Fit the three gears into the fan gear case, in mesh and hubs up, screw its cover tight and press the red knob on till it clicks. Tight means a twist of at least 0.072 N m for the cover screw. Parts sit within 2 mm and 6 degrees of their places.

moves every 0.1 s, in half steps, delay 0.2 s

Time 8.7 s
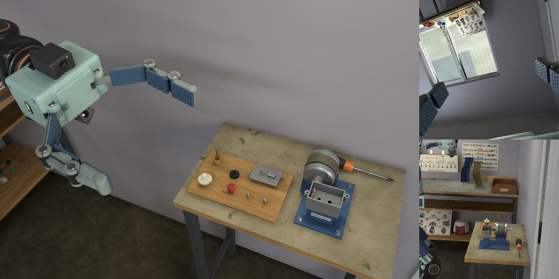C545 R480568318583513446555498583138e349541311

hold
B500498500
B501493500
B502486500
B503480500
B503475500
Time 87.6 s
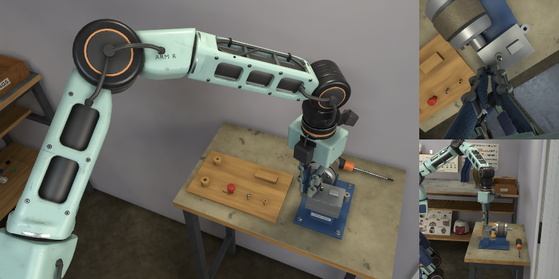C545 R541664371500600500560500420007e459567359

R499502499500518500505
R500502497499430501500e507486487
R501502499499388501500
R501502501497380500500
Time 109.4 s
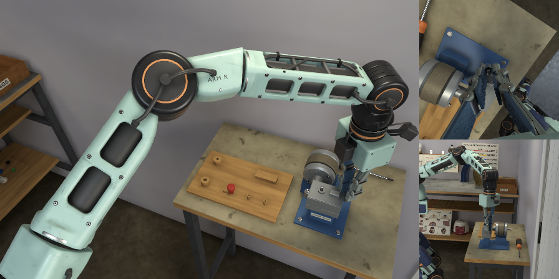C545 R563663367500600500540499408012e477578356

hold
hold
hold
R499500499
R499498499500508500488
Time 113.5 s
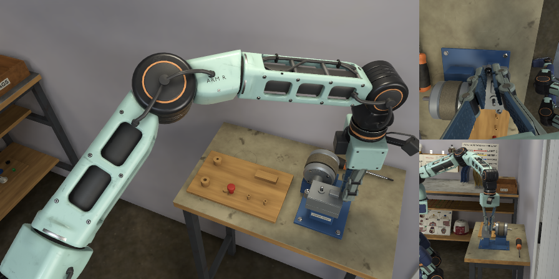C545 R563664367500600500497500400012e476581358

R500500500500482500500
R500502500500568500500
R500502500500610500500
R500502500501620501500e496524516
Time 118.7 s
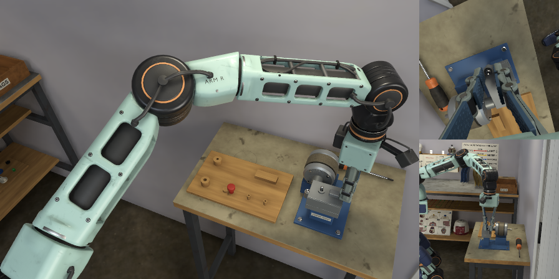C545 R562664367500600500454500411015e476583359

R501500499499380499500
R500498500497398500487
R500498500500482500500
R500500500501570501500e496514510
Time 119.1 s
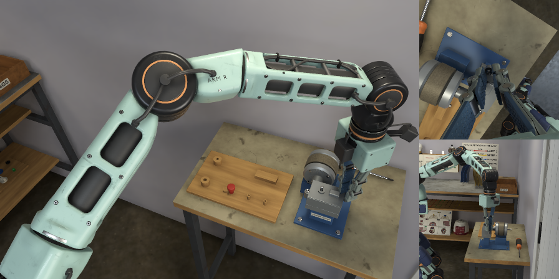C545 R563664367500600500539500408011e477579356

R500500500501612501500
R500500500501620499500
R500500500501620499500e493522518
R500500500501602499515
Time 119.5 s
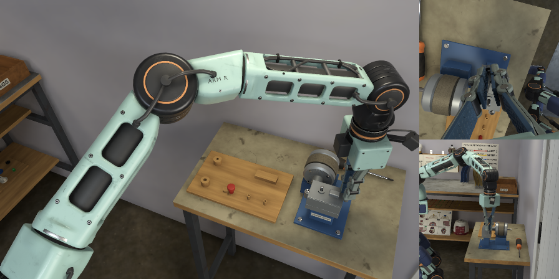C545 R563664367500600500491500400008e477581357

R500500500500518500505
R500500500499430501500
R500500500499390501497e501484487
R500500500499384499500
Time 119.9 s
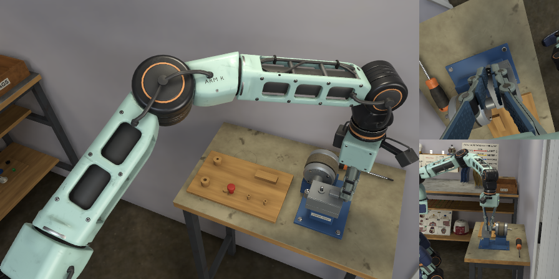C545 R563664367500600500454500411012e476583359

R500498500499382499500
R500498500497398500490e504486487
R500500500500482500500
R500500500501570501500
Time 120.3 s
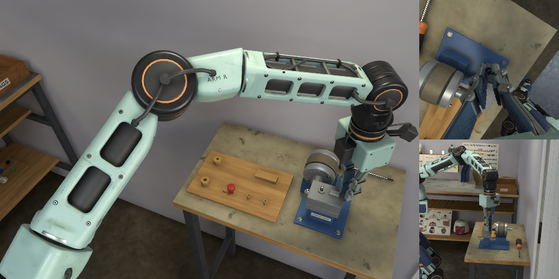C545 R563664367500600500539500408009e477579356

R500502500501610501500e497524517
R500502500501618499500
R500502500501618499500
R500502500503602500515
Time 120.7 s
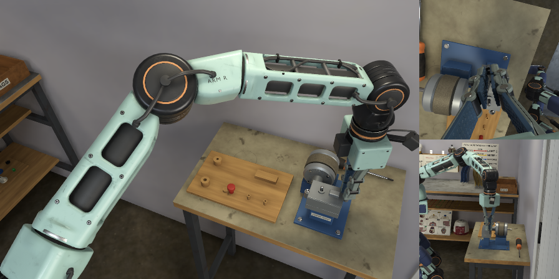C545 R563663367500600500491500400007e477581357

R500502500500518500505e499506504
R499502499499430501500
R500500500499390501500
R501498499499382499500e503482489
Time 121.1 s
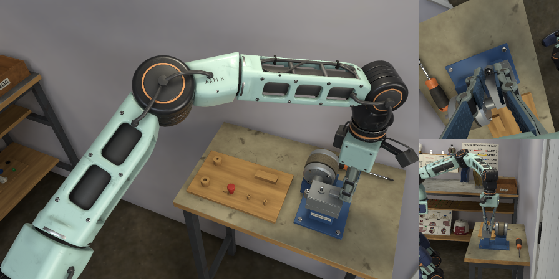C545 R563664367500600500454500411015e476583359

R501498501499382499500
R499500501497388500500
R500498500500430500500
hold
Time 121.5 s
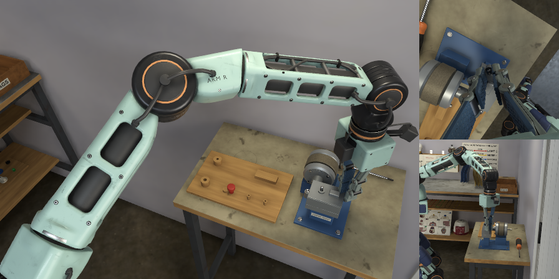C545 R563664367500600500540500408012e477579357

hold
hold
R499500499500550500488
R499500499500600500500e496522518
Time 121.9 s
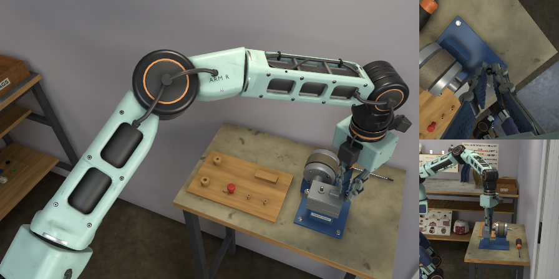C545 R563664367500600500557500418012e477577355

R499500501501618501500
R500502500501616501500
R500502500501618499500e493522518
R500502500501604499504
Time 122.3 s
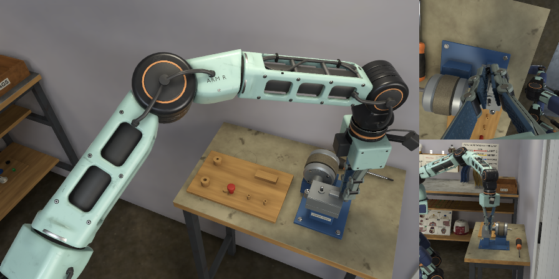C545 R563663367500600500491500400008e476580357

R500502500500518500500
R500502500499430501500e504492493
R500498500497388500500
R500498500499382499500
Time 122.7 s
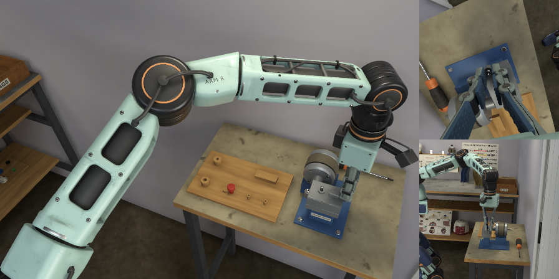C545 R563664367500600500454500411012e476583359

R501498499500382500500e504482484
R501498499499398501488
R501500501500482500500
R500500500500570500500
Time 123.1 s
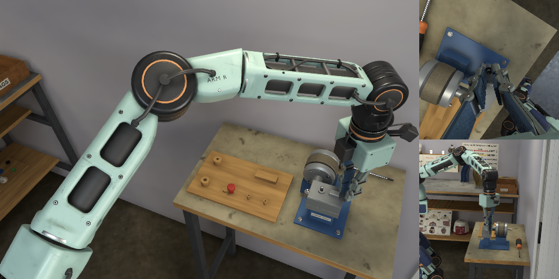C545 R563664367500600500539500408012e476579357

R499502501500612500500e493520518
R499502501501620499500
R500502500503618500500e493522516
R500502500501602501515
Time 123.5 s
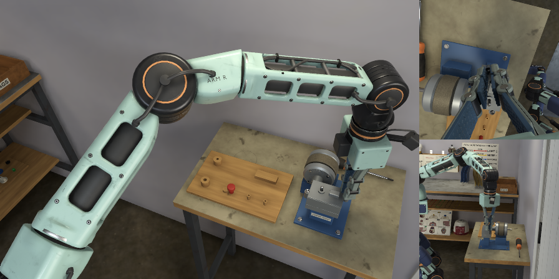C545 R563663367500600500491500400007e476581357

R500502500500520500505
R500502500500430500500
R499498499499390499500e501482490
R500498500497382500500
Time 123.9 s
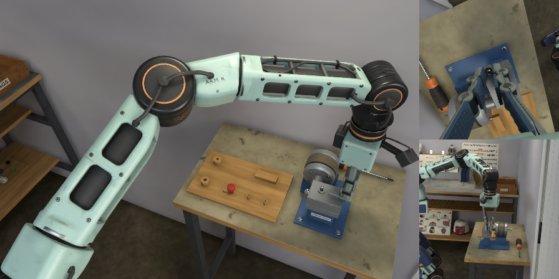C545 R563664367500600500454500411012e476584359

R501498501497382500500
R501498499500398500488e504484487
R500500500500482500500
R499502501500570500500
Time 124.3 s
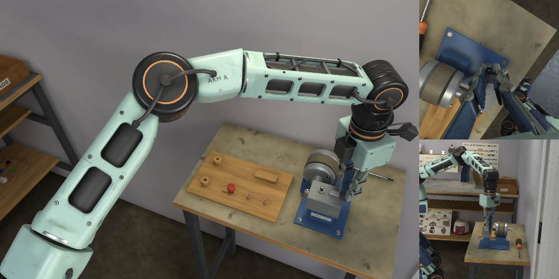C545 R563664367500600500539500408011e477579356

R499502501501610501500
R497502500503618500500e494520517
R497502500503618500500
R497502500500604500514
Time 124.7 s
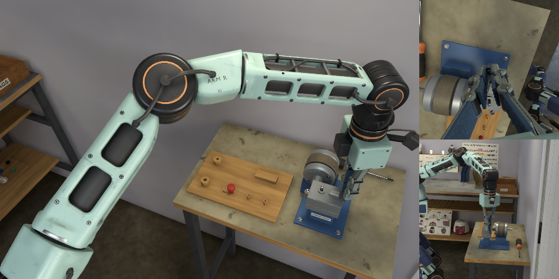C545 R563663367500600500491500400008e477581357

R497502500500520500505
R500502500500430500500e501492496
R501498499499390501500
R500500500497382500500
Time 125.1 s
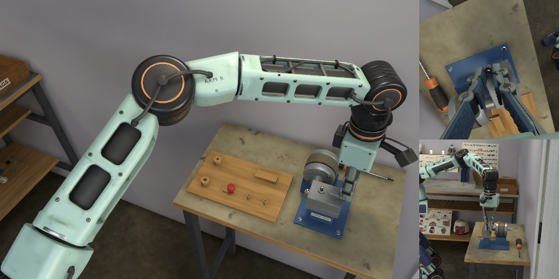C545 R562664367500600500454500411013e475583359

R500498500499382499500
R500498500499396499487e506486489
R501500501500482500500
R500502500501570501500
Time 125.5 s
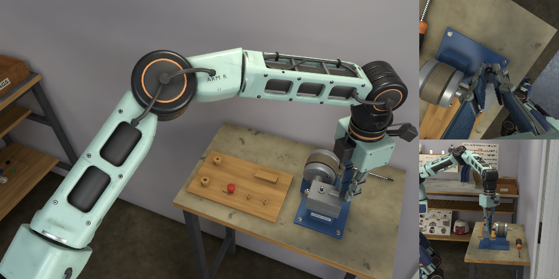C545 R562663367501600500539500408011e476579356

R500502500501610501500
R500502500500618500500e496524518
R500502500500620500500
R500502500501602499514
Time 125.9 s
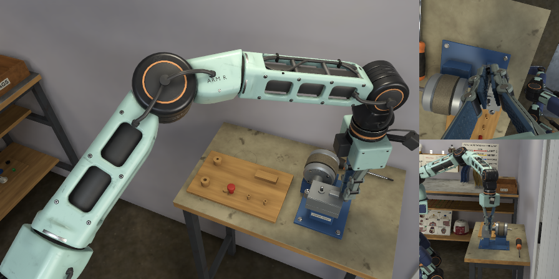C545 R563663367500600500491500400008e476580357

R499502499501520499505e497506506
R500502500500430500500
R501498501499388501500
R500498500497382500500e506480486
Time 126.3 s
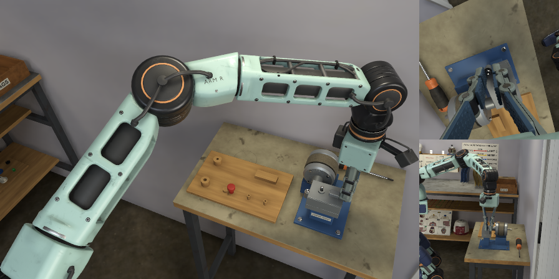C545 R562664367500600500454500411012e475584360

R500500500499382499500
R500500500499398499487
R501498499500480500500e501498499
R500500500501568501500
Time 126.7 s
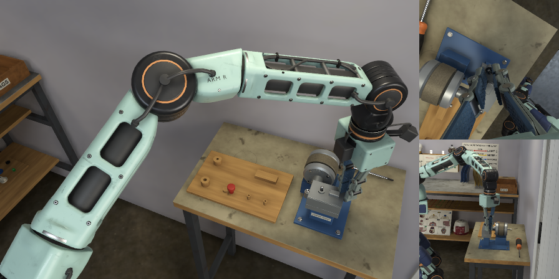C545 R562664367500600500538500408011e476579357

R499500501500610500500
R500500500500618500500e494524517
R500500500503618500500
R499500499503604500515
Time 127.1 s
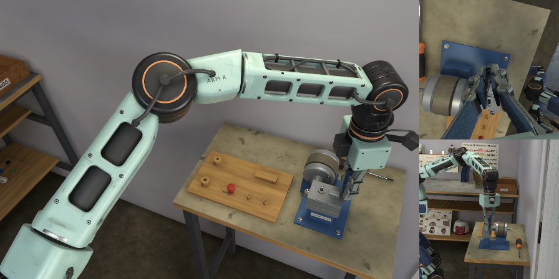C545 R563664367500600500491500400007e476580357

R499500499500520500505e497506506
R500500500497430500500
R500500503499388499500
R500498500500382500500e503480486
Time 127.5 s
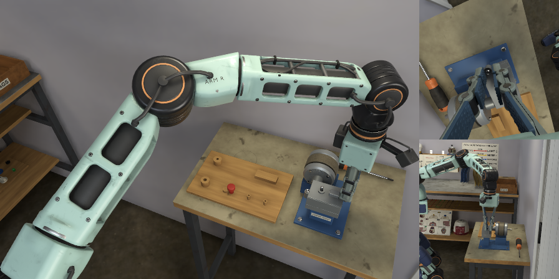C545 R562664367500600500454500411013e476584360

R500498497499380501500
R500500500497388500500
R501500501499432499500
R500500500500476500500
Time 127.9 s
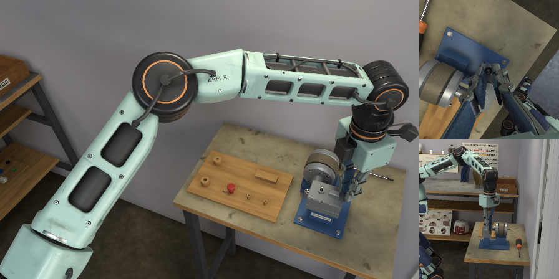C545 R563664367500600500540500408013e477580357

hold
hold
R499500499500550500487
R499500499500600500500e494520517
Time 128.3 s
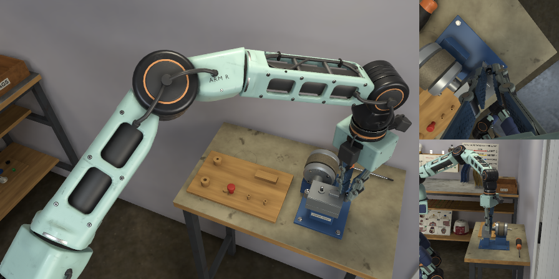C545 R563664367500600500557500418013e477578355

R499502501501616501500
R500502500503618500500e494522517
R500502500501620499500
R500502500500604500505
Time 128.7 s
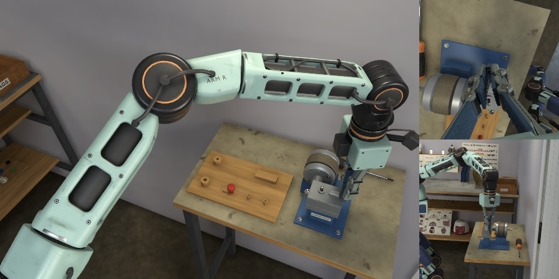C545 R562663367500600500491500400008e476581357

R500502500500518500500
R500502500500430500500e501492496
R500498500499390499500
R501500499497382500500
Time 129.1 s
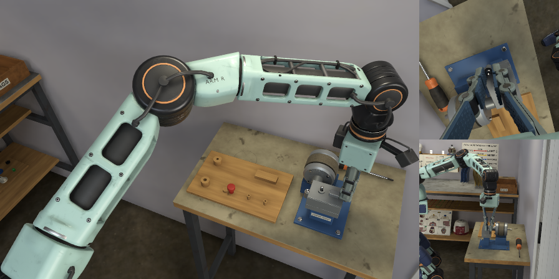C545 R563664367500600500454500411013e476583359

R500498500497380500500e507482484
R501498501499398501487
R500500500500482500500
R501500499501570499500e494512511
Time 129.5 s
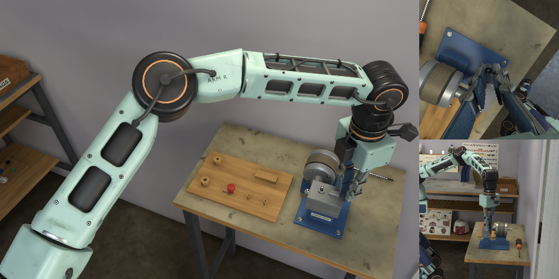C545 R562664367500600500539500408013e476579357

R499500501501610499500
R499500501501618501500
R500500500501620501500e494522514
R499500499501602499515
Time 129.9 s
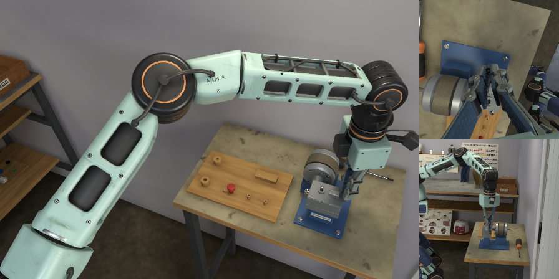C545 R563664367500600500491500400007e476581358

R499500499500520500505
R500500500499430501500e501492493
R501500501499388499500
R500500500499380499500
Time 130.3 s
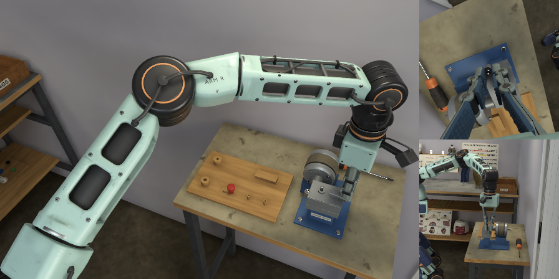C545 R562664367500600500453500412012e476583360

R499498499497382500500e506482486
R500500500497398500488
R500500503500480500500
R500500500503570500500e499512510
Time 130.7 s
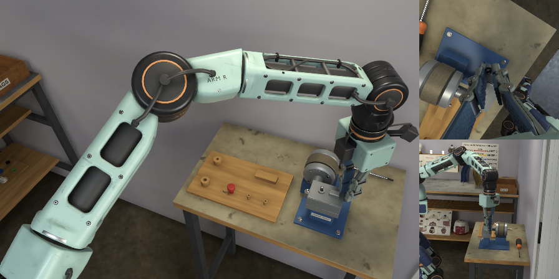C545 R562664367500600500539500408011e476579357

R500500500501610501500
R500500500500618500500
R500500500501618499500e494522517
R500500500501604499514
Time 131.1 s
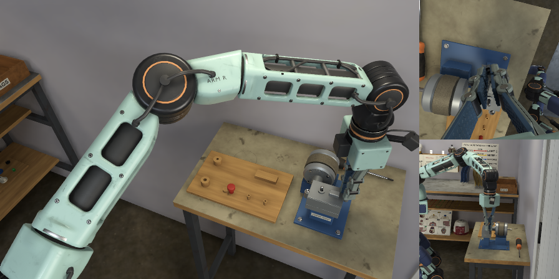C545 R563664367500600500491500400007e476581358

R500500500500520500505
R500502500500430500500e500490494
R500500500499388499500
R500498500497382500500
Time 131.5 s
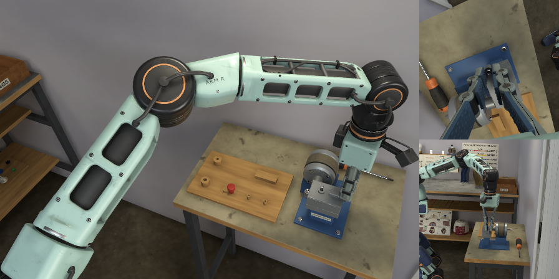C545 R563664367500600500454500411012e476584360

R501498499497384500500e506482486
R501500499500398500488
R499502501500480500500
R500500500500568500500
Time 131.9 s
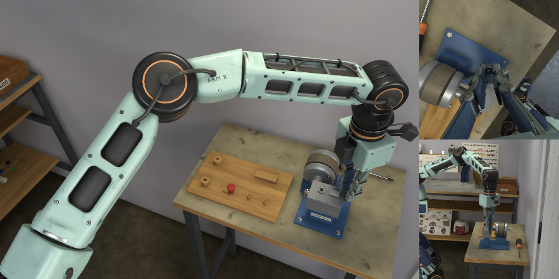C545 R563664367500600500538500408011e476580357

R500500500501610501500e493522516
R500500500503618500500
R500500500501620499500
R500500500500602500514e496520513
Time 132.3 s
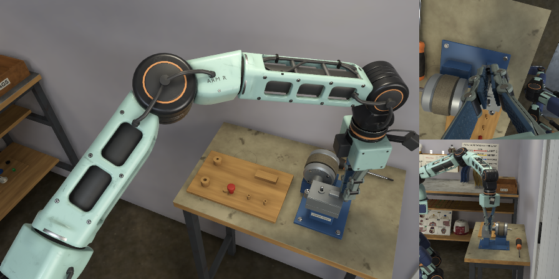C545 R563664367500600500491500400007e476581358

R500500500500520500505
R499500499500430500500
R499500499500390500500e501482490
R500500500497382500500
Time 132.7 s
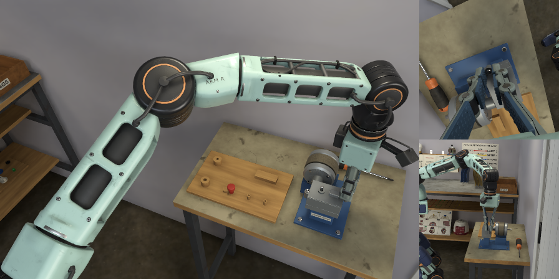C545 R563664367500600500454500411013e476584360

R501500501497380500500
R501498501499396499494
R500500500500480500487e499498499
R499500501501570501500
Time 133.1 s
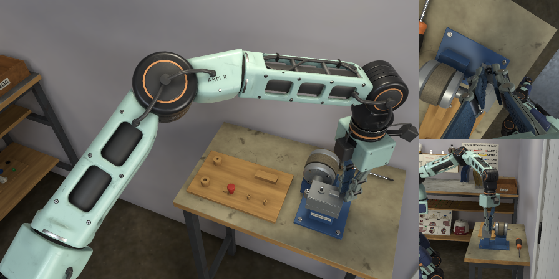C545 R563664367500600500538500408011e477580357

R499500501501610501500
R497500500501618499500e493522518
R497500500501618499500
R497500500500604500514
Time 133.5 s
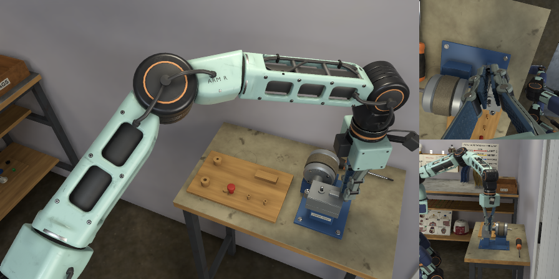C545 R563664367500600500491500400007e477581358

R497500500501518501505e501506504
R499500499500430500500
R501500499497390500500
R503500500497382500500
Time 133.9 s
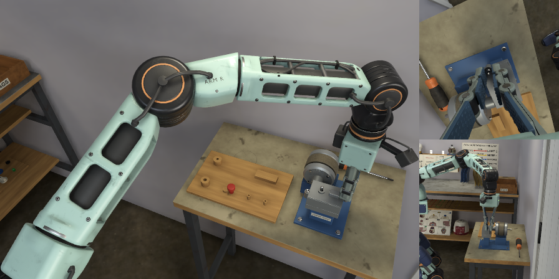C545 R562664367500600500454500411012e475584360

R501500501499380501500e506486486
R500498500499390501500
R500500500500432500500
R501500499500478500500
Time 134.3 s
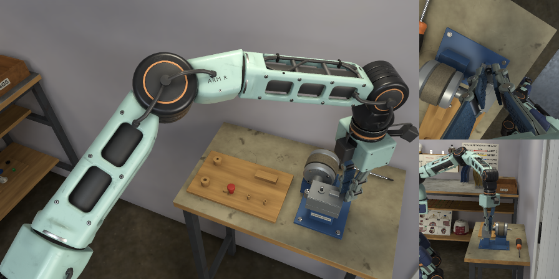C545 R563664367500600500540500408012e477580357

R499500499499496499500
hold
hold
R499500499501550501488
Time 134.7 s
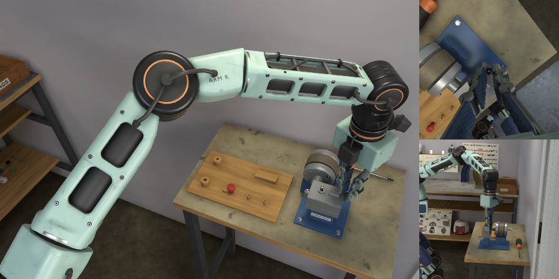C545 R563664367501600500557499418012e477579356

R499500499501600501500
R500500503503618500500e496524518
R501500501501618499500
R500500500501618499500
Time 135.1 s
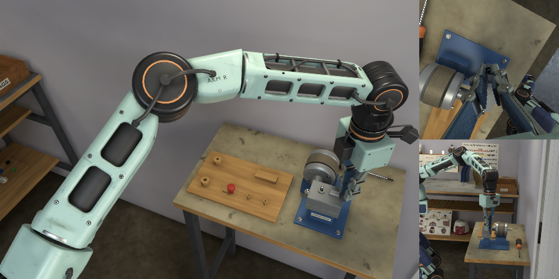C545 R562664367500600500513500401008e476580357

R500500500501600499505
R501500499500520500500e500508503
R501500499499430501500
R500500500499388501500
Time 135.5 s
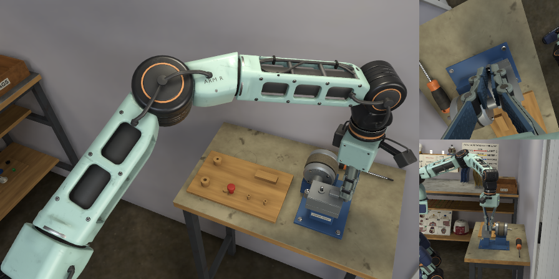C545 R563664367501600500442500419010e475584360

R500500500500382500500e503480489
R500500500499382499500
R500500500499396499487
R500500500500482500500
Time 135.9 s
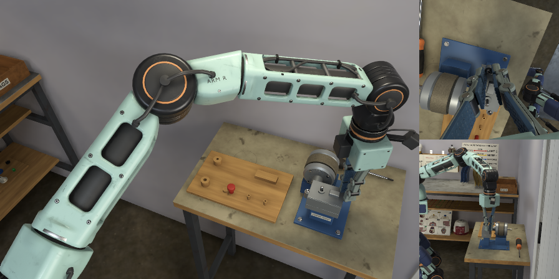C545 R563664367500600500519500402013e476581358

R500500500500570500500e497516511
R499500501500610500500
R500500500501618501500
R500500500503618500500e497522514
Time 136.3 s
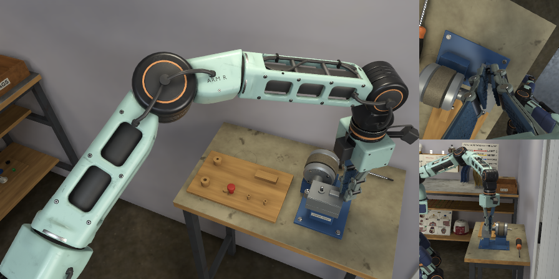C545 R563664367500600500513500401008e476580357

R500500500501602499514
R499500499500518500505
R499500499499430499500e499488496
R500500500499390499500
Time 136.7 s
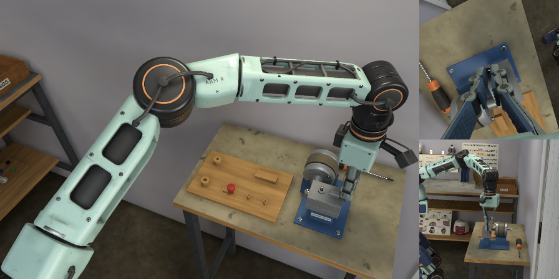C545 R563664367500600500442500419011e476584360

R500500503497382500500
R503500500497380500500e506484486
R501500499499398501488
R499500501500482500500
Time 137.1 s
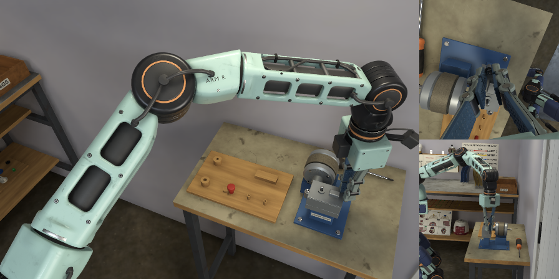C545 R563664367500600500519500402012e476581358

R500500500501570499500
R500500500501610499500e496522518
R500500500501616501500
R500500500501618501500
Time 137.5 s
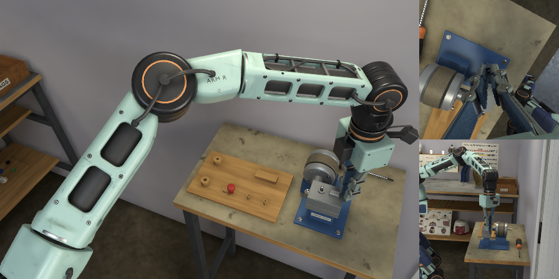C545 R563664367500600500513500401007e476580357

R500500500501604499514e496518513
R499500499501520499505
R499500499500430500500
R501500499497388500500e503484489
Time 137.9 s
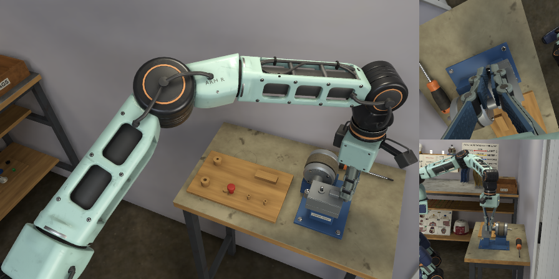C545 R563664367500600500441500419010e476585360

R501500501497382500500
R500500503497380500500
R500500500500396500488e503484489
R500500500500480500500
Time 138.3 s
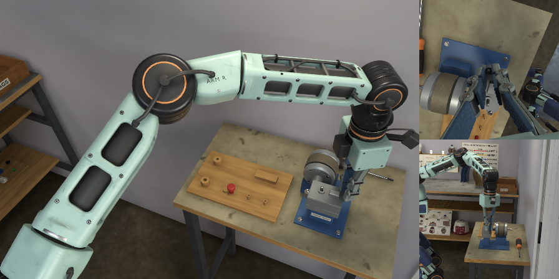C545 R563664367500600500518500402012e476581358

R500500500500570500500
R500500500501610499500
R500500500503618500500e494522517
R500500500503620500500
